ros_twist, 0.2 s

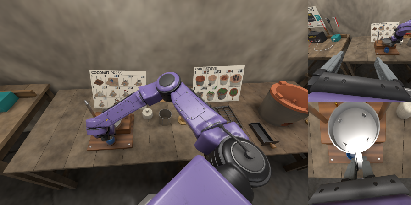R 533 -62 138, 28 -14 -95, -43 -90 1, 20. L 346 428 397, 85 -42 -32, -51 -81 -29, 94. Base. Head -38 47. Camera 113 -49 776, 53 -42 -74, -62 -79 0

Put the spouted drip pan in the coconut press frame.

right_twist: {linear: {x: 0.129, y: -0.005, z: -0.039}, angular: {x: -0.01, y: -0.06, z: -0.30}}
right_gripper: {position: 0.000}
left_twist: {linear: {x: 0.000, y: 0.000, z: 0.000}, angular: {x: 0.00, y: 0.00, z: 0.00}}
left_gripper: {position: 0.094}
cmd_vel: {linear: {x: 0.000, y: 0.000}, angular: {z: 0.00}}
head: {pan: 0.00, tilt: 0.00}
